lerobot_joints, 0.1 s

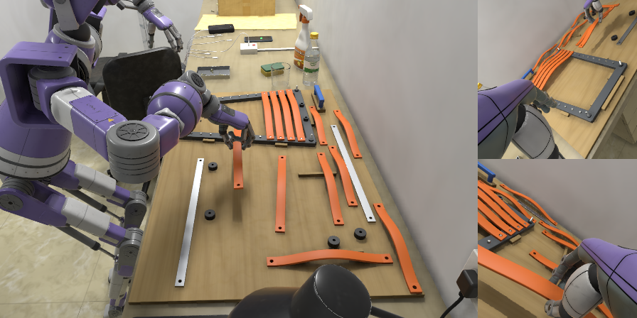R joints 113 57 -88 131 41 -83 85, 500 -175 881, 7 -1 -100, 99 -14 7, 19, tips 15 28 124, 24 62 125, 7 63 125, -10 35 63. L joints 100 125 -62 135 122 -54 -28, 303 357 986, 0 0 -100, -82 57 0, 96, tips 15 12 123, 21 -106 124, 4 -106 125, -13 -107 122. Torso joints 347. Base. Camera 390 -1019 1479, 10 79 -61, 99 -15 -3
{"right_j1.pos": 112.7, "right_j2.pos": 57.4, "right_j3.pos": -88.4, "right_j4.pos": 130.6, "right_j5.pos": 41.0, "right_j6.pos": -83.4, "right_j7.pos": 84.5, "right_grip.pos": 20, "right_thumb_x.pos": 15.1, "right_thumb_y.pos": 28.2, "right_thumb_z.pos": 124.0, "right_index_x.pos": 23.7, "right_index_y.pos": 62.4, "right_index_z.pos": 125.2, "right_middle_x.pos": 6.5, "right_middle_y.pos": 62.6, "right_middle_z.pos": 124.8, "right_ring_x.pos": -9.8, "right_ring_y.pos": 35.5, "right_ring_z.pos": 62.9, "left_j1.pos": 99.6, "left_j2.pos": 125.4, "left_j3.pos": -61.7, "left_j4.pos": 134.8, "left_j5.pos": 122.2, "left_j6.pos": -53.8, "left_j7.pos": -28.1, "left_grip.pos": 100, "left_thumb_x.pos": 15.1, "left_thumb_y.pos": 12.0, "left_thumb_z.pos": 123.1, "left_index_x.pos": 21.1, "left_index_y.pos": -105.7, "left_index_z.pos": 124.2, "left_middle_x.pos": 4.0, "left_middle_y.pos": -106.2, "left_middle_z.pos": 125.3, "left_ring_x.pos": -12.5, "left_ring_y.pos": -106.9, "left_ring_z.pos": 121.5, "t1.pos": 346.8, "forward.pos": 0.0, "left.pos": 0.0, "turn_left.pos": 0.0}

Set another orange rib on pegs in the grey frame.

{"right_j1.pos": 112.3, "right_j2.pos": 45.8, "right_j3.pos": -89.0, "right_j4.pos": 126.2, "right_j5.pos": 37.8, "right_j6.pos": -88.6, "right_j7.pos": 89.6, "right_grip.pos": 5, "right_thumb_x.pos": 15.8, "right_thumb_y.pos": 40.5, "right_thumb_z.pos": 120.5, "right_index_x.pos": 22.7, "right_index_y.pos": 55.7, "right_index_z.pos": 123.3, "right_middle_x.pos": 6.2, "right_middle_y.pos": 57.1, "right_middle_z.pos": 122.6, "right_ring_x.pos": -9.8, "right_ring_y.pos": 35.4, "right_ring_z.pos": 62.9, "left_j1.pos": 99.6, "left_j2.pos": 125.4, "left_j3.pos": -62.1, "left_j4.pos": 134.8, "left_j5.pos": 122.1, "left_j6.pos": -53.5, "left_j7.pos": -28.3, "left_grip.pos": 100, "left_thumb_x.pos": 15.0, "left_thumb_y.pos": 12.0, "left_thumb_z.pos": 123.1, "left_index_x.pos": 21.1, "left_index_y.pos": -105.7, "left_index_z.pos": 124.2, "left_middle_x.pos": 4.0, "left_middle_y.pos": -106.2, "left_middle_z.pos": 125.3, "left_ring_x.pos": -12.5, "left_ring_y.pos": -106.9, "left_ring_z.pos": 121.5, "t1.pos": 348.2, "forward.pos": 0.0, "left.pos": 0.0, "turn_left.pos": 0.0}
